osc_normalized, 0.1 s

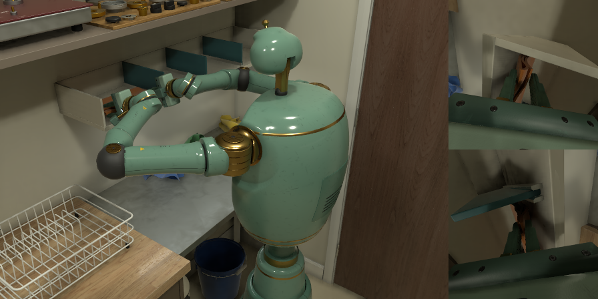R 572 32 1309, 94 0 -34, -34 0 -94, 9. L 571 229 1310, 94 0 -34, 34 0 94, 24. Base. Camera -600 1105 1919, 54 -70 -48, -79 -61 -1

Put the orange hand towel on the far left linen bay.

[0.000, 0.000, 0.000, 0.000, 0.000, 0.000, 0.87, 0.000, -0.004, 0.005, 0.000, 0.000, 0.000, 0.34, 0.000, 0.000, 0.000]
